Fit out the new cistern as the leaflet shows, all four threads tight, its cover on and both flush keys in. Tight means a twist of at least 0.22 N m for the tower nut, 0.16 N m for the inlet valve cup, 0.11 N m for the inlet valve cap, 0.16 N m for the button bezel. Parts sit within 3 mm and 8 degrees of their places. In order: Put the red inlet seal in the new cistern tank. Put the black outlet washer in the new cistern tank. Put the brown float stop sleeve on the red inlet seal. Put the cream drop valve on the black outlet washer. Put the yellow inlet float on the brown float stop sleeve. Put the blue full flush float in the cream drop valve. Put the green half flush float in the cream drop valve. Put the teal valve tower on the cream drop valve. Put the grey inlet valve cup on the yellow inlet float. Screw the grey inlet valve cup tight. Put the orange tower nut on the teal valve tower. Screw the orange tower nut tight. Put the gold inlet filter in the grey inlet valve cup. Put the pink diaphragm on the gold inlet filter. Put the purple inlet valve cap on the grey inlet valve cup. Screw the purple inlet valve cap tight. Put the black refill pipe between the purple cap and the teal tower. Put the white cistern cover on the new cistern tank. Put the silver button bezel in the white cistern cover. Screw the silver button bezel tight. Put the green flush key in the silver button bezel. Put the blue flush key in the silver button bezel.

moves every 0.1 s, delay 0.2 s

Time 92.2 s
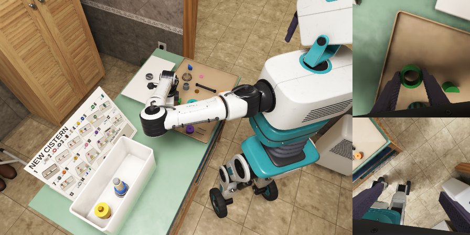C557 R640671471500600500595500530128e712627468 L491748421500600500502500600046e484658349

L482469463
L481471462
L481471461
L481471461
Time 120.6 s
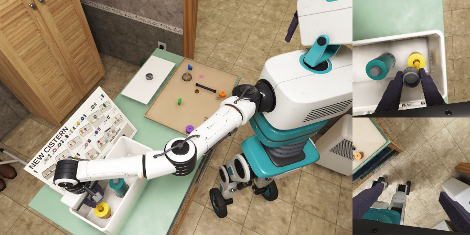C557 R640671471500600500595500530128e712627468 L430719303500600500457500410037e504652316

L499514497e498511501
L500510499
L500508500
hold
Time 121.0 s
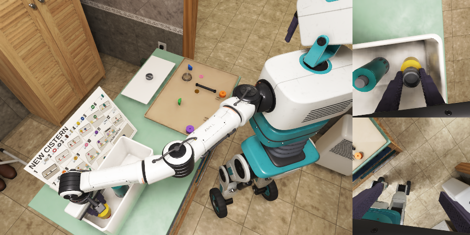C557 R640671471500600500595500530128e712627468 L430728300500600500457500410037e503656317

hold
L499501501500521501500
L499501501500543501500
L499501501500550500500
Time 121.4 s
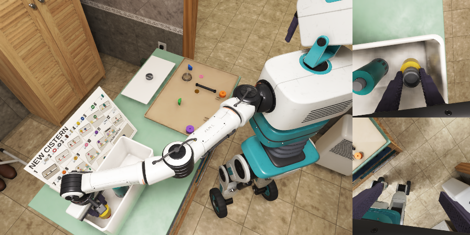C557 R640671471500600500595500530128e711627467 L430729299500600500453500412037e503656317

L499501501500551500500
L499502501500551500500
L499502501500550500500
L499502501501550500500e501504499
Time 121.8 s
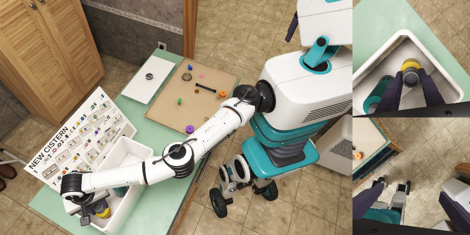C557 R640671471500600500595500530128e711627467 L430729299500600500405500468037e503656317

L499502501500551500500
L499502501500551500500
L500502501501550500500
L500501501500550500500
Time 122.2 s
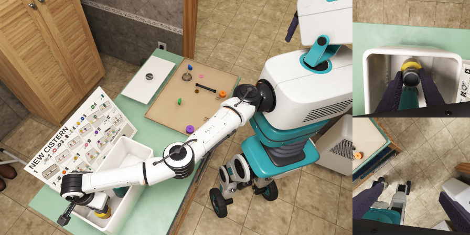C557 R640671471500600500595500530128e712627468 L430729299500600500410500544037e503657317

L500501501500551500500e499504499
L500502501500551500500
L500502501500550500500
L500502501500550499500
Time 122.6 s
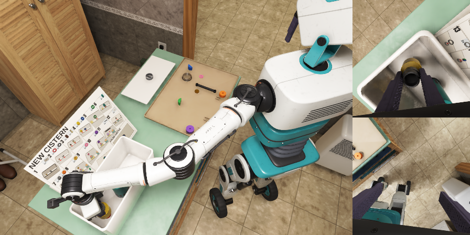C557 R640671471500600500595500530128e711627467 L430729299499600500466500594037e504658316

L500502501500551499500
L500502500500551500500
L500502500500550500500
L500501500500550499500
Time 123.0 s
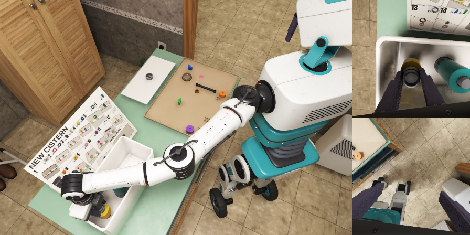C557 R640671471500600500595500530128e711627467 L430729299499600500541500591037e503657316

L500501500500550500500
Re500500501 L500502500500550500500e500504500
L499502500500550500500
L499502500500550500500
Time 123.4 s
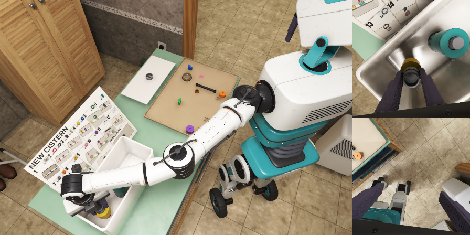C557 R640671471500600500595500530128e711627468 L430729299500600501593500536037e503658317

L499502500499550500500
L499502500499550500500
L499502500500550500500
L499501500500550500500
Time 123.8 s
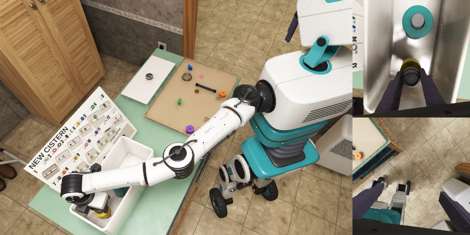C557 R640671471500600500595500530128e711627468 L430729299500600500592500461037e503658317

Re500500501 L499501500500547500500e500504500
L499501500500529500500
hold
hold
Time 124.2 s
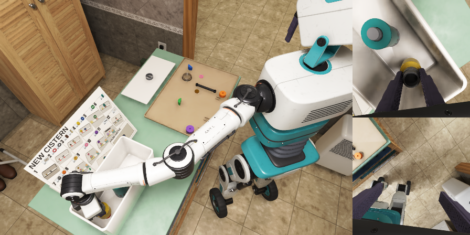C557 R640671471500600500595500530128e711627468 L430729299500600500545500411037e503659317

L499501500500500500500
hold
L499501500500500500514
L499501500500500500511
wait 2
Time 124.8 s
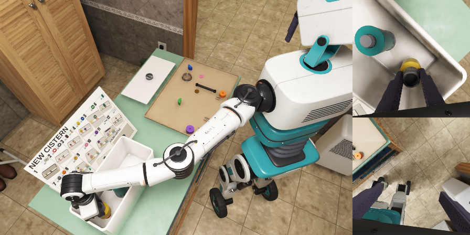C557 R640671471500600500595500530128e711627468 L430729299500600500542500409037e503659317

hold
L500500500
L500500500500496500500
L500500500500477500500
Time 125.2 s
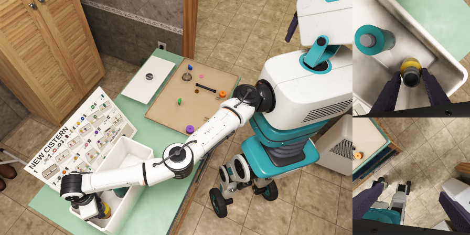C557 R640671471500600500595500530128e711627468 L430729300500600500542500409048e503659317

L500500500500457500500
L500500500500448500500
L501500500500447500500
L501500500500447500500
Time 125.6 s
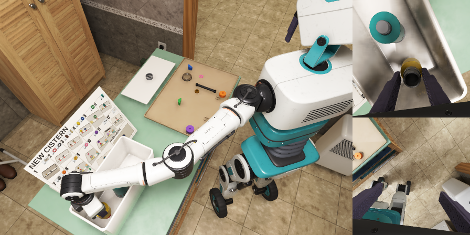C557 R640671471500600500595500530128e711627468 L430729300500600500589500453048e503658317

L500500500500447500500e501502499
L500500500500447500500
L500500500500447500500
L500500500500447500500
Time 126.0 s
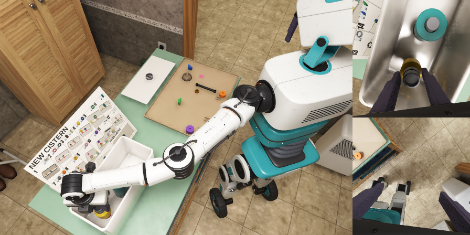C557 R640671471500600500595500530128e711628468 L430730300500600500597500523048e503658317

L500500500500447500500e500501499
L500500500500447500500
L500500500500447500500
L500500500500447500500
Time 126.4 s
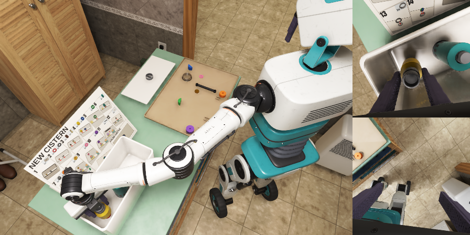C557 R640671471500600500595500530128e711628468 L430729300500600500549500587048e503658317

L500500500500447500500
L500500500500446500500e500501499
L500500500500446500500
L500500500500447500500
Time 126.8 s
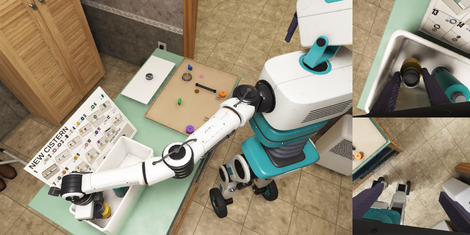C557 R640671471500600500595500530128e711628468 L430729299500600500470500595048e503657317

L500499499499447500500
L499499500500447500500e501501499
L500500500500447500500
L500501500500447500500
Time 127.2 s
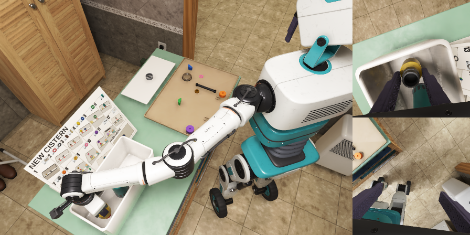C557 R640671471500600500595500530128e711627468 L430729299500600500410500543048e503657317

L500500500500447500500
L500500500500447500500
L500500500500447500500e500503499
L500500500500447500500
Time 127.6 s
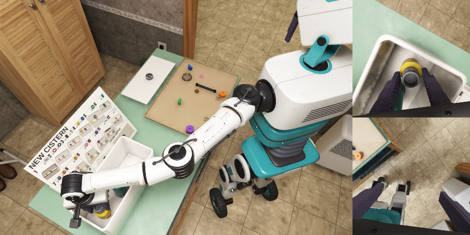C557 R640671471500600500595500530128e711627468 L430729299500600500407500463048e503656317

L500500501500447500500
L500500500500447500500
L500500500501450500500
L501500500501469500500
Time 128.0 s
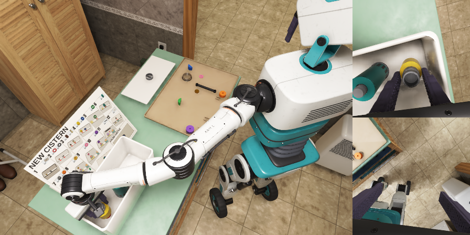C557 R640671471500600500595500530128e711627468 L430729300499600500473500404048e503656317

hold
hold
hold
L500500500500500499460
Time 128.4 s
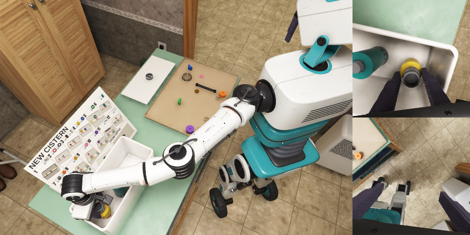C557 R640671471500600500595500530128e711627468 L430729300499600500491500400048e503656316

L500500500500500499460
L499500500500500500460
L500500500500500500461
hold
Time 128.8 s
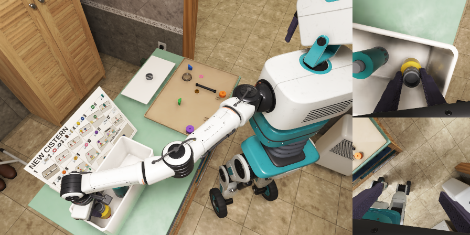C557 R640671471500600500595500530128e711627468 L430729299500600500491501400037e503656317

hold
L500500500500512501500
L500500500500534501500
L500500500500549500500
L500500500500553500500e500503500
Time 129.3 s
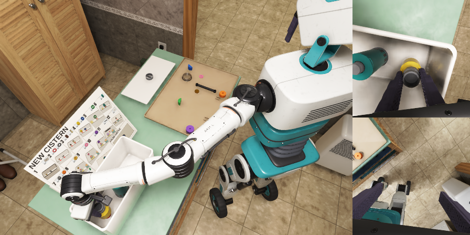C557 R640671471500600500595500530128e711627468 L430729299500600500476500403037e503656317

L500500500500553500500
L500500500500553500500
L500500500500554500500
L499500500500554500500
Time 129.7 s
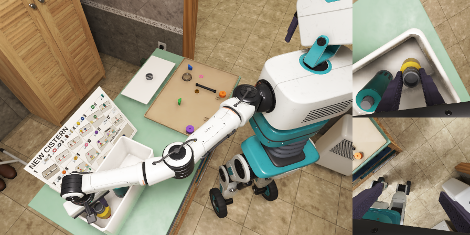C557 R640671471500600500595500530128e711627468 L430729299500600500413500451037e503657317

L499500500500553500500e501504499
L499500500500553500500
L499500500500553500500
L499500500500553501500
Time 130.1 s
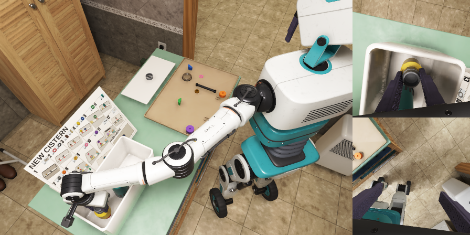C557 R640671471500600500595500530128e711627468 L430729299500600500405500530037e503658317

L499500500500553500500
L499500500500554500500
L499500500500554501500
Re501500500 L499500500500553501500e501503499
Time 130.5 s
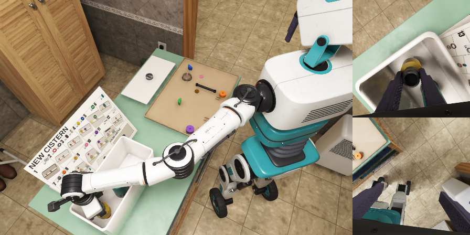C557 R640671471500600500595500530128e711627468 L430730299500600500457500590037e503657317

L499500501500553500500
L499500501500553500500
L499500501501554500500
L499500501501554500500
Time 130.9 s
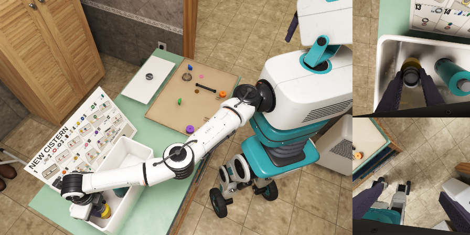C557 R640671471500600500595500530128e711627468 L430730299500600500537500593037e503658317

L499500501501553500500e500502500
L499500501500553500500
L499500501500554500500
L499500501501554500500
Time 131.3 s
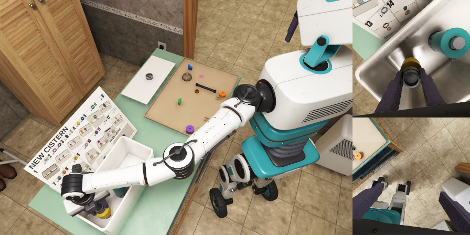C557 R640671471500600500595500530128e711628468 L430730299500600500593500536037e503658316

L499500501501553500500
Re500500501 L499500501500553500500e499503501
L499500501500553500500
L500500501500554500500
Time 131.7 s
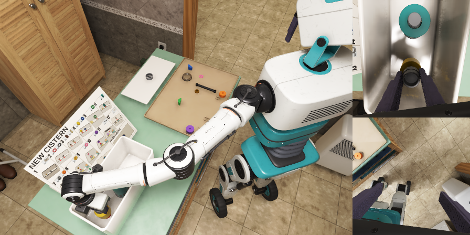C557 R640671471500600500595500530128e711628468 L430730299500600500590500456037e503658316

L500500501500542500500
L500500501500519500500
hold
hold
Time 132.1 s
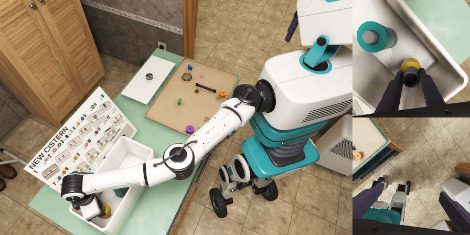C557 R640671471500600500595500530128e711628468 L430730299500600500542500409037e503658316

L500500501500500500514
L500500501500500500511
hold
hold
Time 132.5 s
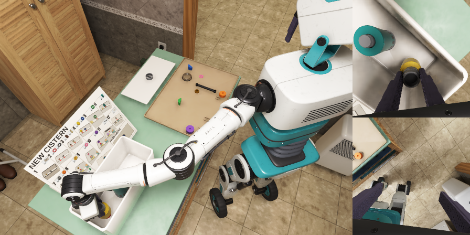C557 R640671471500600500595500530128e711628468 L430730300500600500541500409050e503658316

L500500499500496500500
L500500499500477500500
L500500499500457500500e498502501
L500500500500449500500
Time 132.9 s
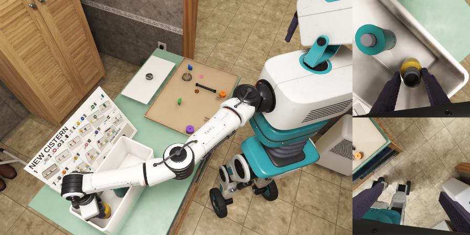C557 R640671471500600500595500530128e711628468 L430730300500600500555500416048e503658317

L500500501500447500500
L500500500500446500500
L500500500500447500500
L500500499500447500500e500501501
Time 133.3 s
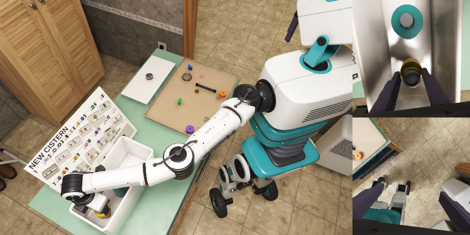C557 R640671471500600500595500530128e711628468 L430730300500600500598500482048e503658317

L500500500500447500500
L500500500500447500500
L500500500500447500500
L500500500500447500500e501502499
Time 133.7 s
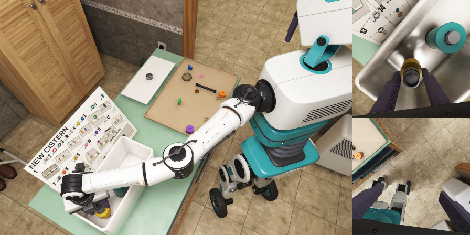C557 R640671471500600500595500530128e711628468 L430730299500600500581500559048e503658317

L500500500500446500500
L500499500500446500500
L500499500500447500500
L500500500500447500500
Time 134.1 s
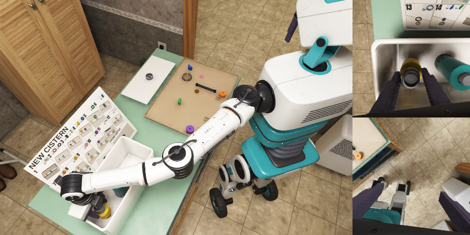C557 R640671471500600500595500530128e711628468 L430730300500600500511500599048e503658317

L500501500500447500500e501501498
L500500500500447500500
L500500500500447500500
L500500499499447500500
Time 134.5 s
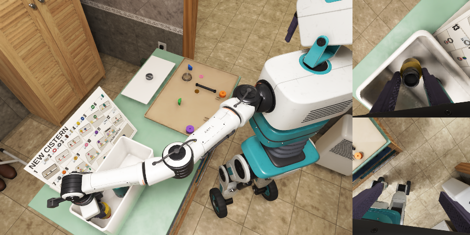C557 R640671471500600500595500530128e711628468 L430730300500600501427500569048e503658317

L500500500500447500500e500501499
L500500500500447500500
L500500500500447500500
L500500500500447500500
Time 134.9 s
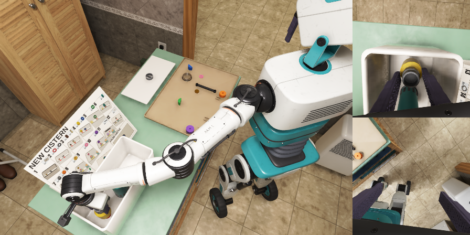C557 R640671471500600500595500530128e711628468 L430730299500600500400500504048e503657317

Re500500501 L500500500500447500500e500502500
L500500500500447500500
L500500500500446500500
L500500500500446499500
